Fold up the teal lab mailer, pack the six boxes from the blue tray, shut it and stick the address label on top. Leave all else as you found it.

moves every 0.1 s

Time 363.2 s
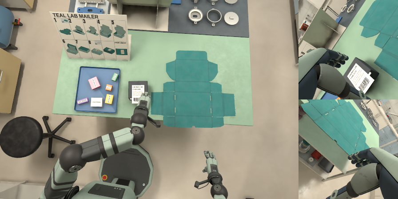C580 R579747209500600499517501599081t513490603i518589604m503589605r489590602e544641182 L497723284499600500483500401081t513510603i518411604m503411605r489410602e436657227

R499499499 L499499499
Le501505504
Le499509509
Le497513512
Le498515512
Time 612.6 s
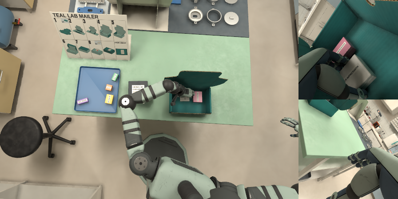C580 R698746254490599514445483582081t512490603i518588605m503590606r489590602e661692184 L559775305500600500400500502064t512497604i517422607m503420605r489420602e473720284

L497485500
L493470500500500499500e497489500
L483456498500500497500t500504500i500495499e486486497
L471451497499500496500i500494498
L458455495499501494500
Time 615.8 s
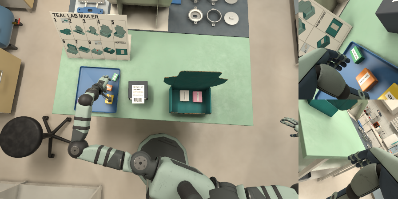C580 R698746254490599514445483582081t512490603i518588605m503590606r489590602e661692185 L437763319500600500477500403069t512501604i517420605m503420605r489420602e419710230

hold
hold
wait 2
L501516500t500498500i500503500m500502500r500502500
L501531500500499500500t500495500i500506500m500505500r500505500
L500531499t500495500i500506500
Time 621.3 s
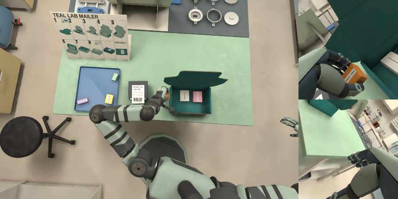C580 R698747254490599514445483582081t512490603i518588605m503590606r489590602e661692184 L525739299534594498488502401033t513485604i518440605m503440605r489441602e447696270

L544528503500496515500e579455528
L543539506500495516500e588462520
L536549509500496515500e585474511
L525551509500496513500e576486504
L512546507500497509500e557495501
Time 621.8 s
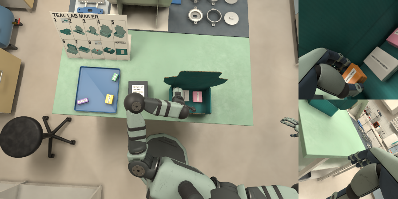C580 R699747254490599514445483582081t512490603i518588605m503590606r489590602e661692184 L546761303505600499496500400033t513485604i518440605m503440605r489441602e488679278

L503538504500499505500e538503501
L499529503e520509503
L498521502
L498511501
L499503500501500500500
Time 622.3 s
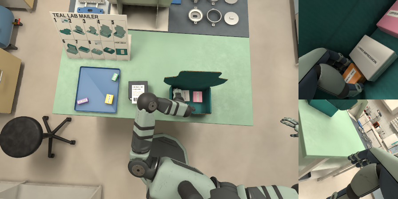C580 R698746254490599514445483582081t512490603i518588605m503590606r489590602e661692184 L547775305500600499497499400033t513485604i518440605m503440605r489441602e499682279

hold
L499499498
hold
Lt500489499m500502500
Lt500495499i500503499m500501500r500501500
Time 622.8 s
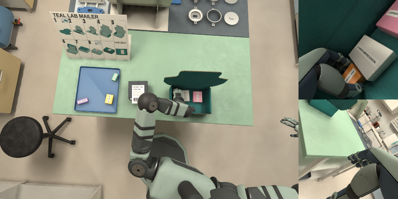C580 R698746254490599514445483582081t512490603i518588605m503590606r489590602e661692184 L547775305500600500497500400033t513485605i518440605m503440605r489441602e499682279

Lt500500499i500499500m500500499r500499500
Lt500501500m500499500
Li500499500r500499500
Lt500501500i500499500m500499500r500499500
Lt500501500i500498500m500498500r500498500
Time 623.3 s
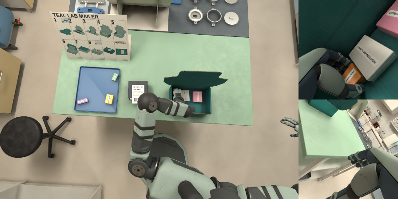C580 R698746254490599514445483582081t512490603i518588605m503590606r489590602e661692184 L547775305500600500497500400037t513488605i518438605m503439605r489440602e499682279

Lt500505500i500494500m500493500r500493500
Lt500506500i500492500m500492500r500490500
Lt500503500
hold
hold
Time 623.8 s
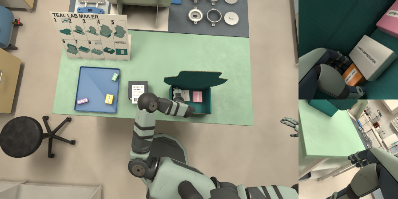C580 R698746254490599514445483582081t512490603i518588605m503590606r489590602e661692184 L547775305500600500497500400049t513492604i518430605m503431605r489430602e499682279

Lm500499500
hold
Lm500499500
L500489497
L500474494499501498500
L495458490498504494500
L487448487496508489500
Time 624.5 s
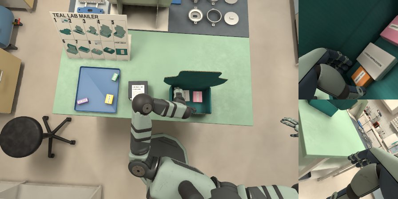C580 R699747254490599514445483582081t512490603i518588605m503590606r489590602e661692184 L547765303504600499495499400050t513492604i518430605m503430605r489429602e493676276

L473451487495511486500
L461462488494512483500
L454474491493512482500
L451484494493512483500
L450490495494512484500
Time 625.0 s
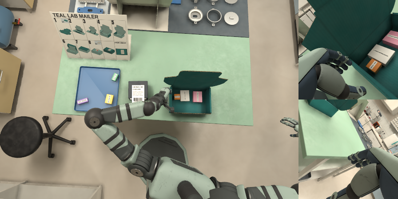C580 R698746254490599514445483582081t512490603i518588605m503590606r489590602e661692184 L527747297533593483471492405050t513492604i518430605m503430605r489429602e445684262

L446494496495511485500
L440498496495510486500
L436502497497508490500
L435504497499506495500
L436506497502501502500e492536474
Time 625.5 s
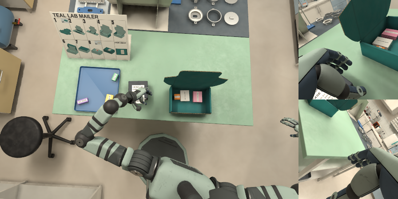C580 R698746254490599514445483582081t512490603i518588605m503590606r489590602e661692184 L496746296546584473456495410050t513492604i518430605m503430605r489429602e422719240

L437507498504497509500e493516474
L438508498506493515500e493502476
L439508498508490520500e494499477
L440509500509488522500e494494474
L439512501509487523500e494489472
